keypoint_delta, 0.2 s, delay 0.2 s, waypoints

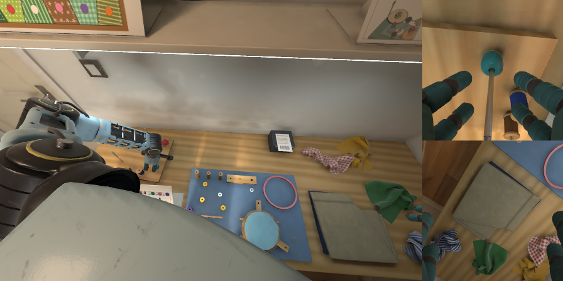R 542 428 5, 0 100 0, -52 0 85, 112, tips 19 -66 131, 19 66 131, -19 66 131, -19 -66 131. L -300 752 346, -32 95 6, -10 4 -99, 40, tips 19 28 131, 19 -28 131, -19 -28 131, -19 28 131. Base. Head 29 57. Camera 840, 0 84 54, 100 0 0

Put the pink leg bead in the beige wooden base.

R501500500500501500499500499i500500500r500500500 L558462493500500493501501502t500500500i500500500m500500500r500499500 B500500500 E500499
